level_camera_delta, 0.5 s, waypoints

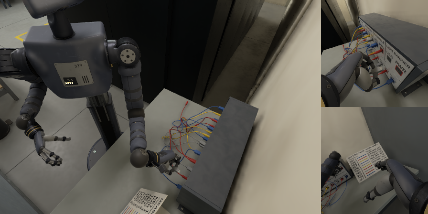R -411 737 352, 89 46 -3, 7 -20 -98, 96, tips 15 -12 123, 21 106 124, 4 106 125, -13 107 122, -28 104 102. L 92 808 293, 40 87 -29, -63 4 -77, 5, tips 19 -33 107, 18 -60 109, 6 -45 62, -10 -43 56, -22 -41 51. Base. Camera 979, 2 77 64, 100 -3 0

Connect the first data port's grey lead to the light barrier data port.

R500500501500500500500t500500500i500500500m500500500r500500500l500500500 L507500496500498500495t502477484i505524482m500501501r500500500l500500500 B500500500
